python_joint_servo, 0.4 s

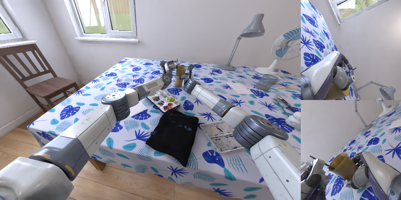R joints 77 12 -75 51 6 -35 150, 877 -44 839, 71 65 -27, 68 -73 0, 60, tips 15 10 125, 21 86 126, 4 86 126, -13 83 122, -28 82 109. L joints 81 2 -83 36 137 27 43, 886 -10 940, 64 -72 28, -76 -65 5, 0, tips 18 -37 106, 20 -52 107, 6 -44 64, -10 -42 58, -22 -41 52. Torso joints 447. Base. Camera 134 19 1171, 77 17 -62, 22 -98 0
right.servo_j([1.346, 0.210, -1.316, 0.892, 0.113, -0.610, 2.618])
right.gripper.move(0.060)
right.move_thumb(0.015, 0.010, 0.125)
right.move_index(0.021, 0.086, 0.126)
right.move_middle(0.004, 0.086, 0.126)
right.move_ring(-0.013, 0.083, 0.122)
right.move_little(-0.028, 0.082, 0.109)
left.servo_j([1.419, 0.035, -1.445, 0.621, 2.392, 0.463, 0.747])
left.gripper.move(0.000)
left.move_thumb(0.018, -0.037, 0.106)
left.move_index(0.020, -0.052, 0.107)
left.move_middle(0.006, -0.044, 0.064)
left.move_ring(-0.010, -0.042, 0.058)
left.move_little(-0.022, -0.041, 0.052)
torso.move(0.447)
base.move(0.000, 0.000, 0.000)

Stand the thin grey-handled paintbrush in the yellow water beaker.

right.gripper.move(0.045)
right.move_thumb(0.015, 0.017, 0.124)
right.move_index(0.021, 0.081, 0.126)
right.move_middle(0.004, 0.084, 0.125)
right.move_ring(-0.012, 0.081, 0.122)
left.servo_j([1.395, 0.015, -1.446, 0.581, 2.312, 0.455, 0.812])
left.move_thumb(0.018, -0.041, 0.104)
left.move_index(0.020, -0.049, 0.105)
left.move_ring(-0.011, -0.042, 0.058)
left.move_little(-0.021, -0.041, 0.052)
